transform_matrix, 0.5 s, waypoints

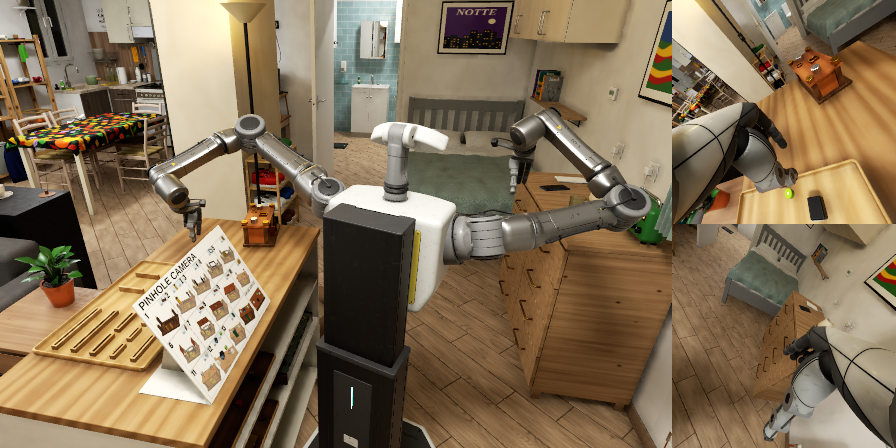R 546 -237 327, 0 0 -100, 100 0 0, 104, tips 9 -10 133, 25 112 135, 7 113 135, -11 113 131. L -27 698 153, 0 0 -100, -86 -52 0, 21, tips 14 -25 134, 16 -77 135, 7 -47 80, -11 -43 71. Base. Camera -930 -368 808, 79 44 -42, 49 -87 0
right matrix: -0.001 1.000 -0.002 0.546 1.000 0.001 0.000 -0.237 0.000 -0.002 -1.000 0.327; gripper: 0.104; thumb: 0.009 -0.010 0.133; index: 0.025 0.112 0.135; middle: 0.007 0.113 0.135; ring: -0.011 0.113 0.131
left matrix: 0.516 -0.857 -0.004 -0.027 -0.857 -0.516 0.002 0.698 -0.004 0.002 -1.000 0.153; gripper: 0.021; thumb: 0.014 -0.025 0.134; index: 0.016 -0.077 0.135; middle: 0.007 -0.047 0.080; ring: -0.011 -0.043 0.071
base: 0.000 0.000 0.000

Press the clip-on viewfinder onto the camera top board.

right matrix: 0.000 1.000 -0.001 0.546 1.000 0.000 0.000 -0.237 0.000 -0.001 -1.000 0.327
left matrix: 0.256 -0.967 0.002 -0.086 -0.967 -0.256 -0.002 0.694 0.002 -0.001 -1.000 0.108; thumb: 0.015 -0.025 0.134; index: 0.016 -0.076 0.135; ring: -0.011 -0.044 0.071
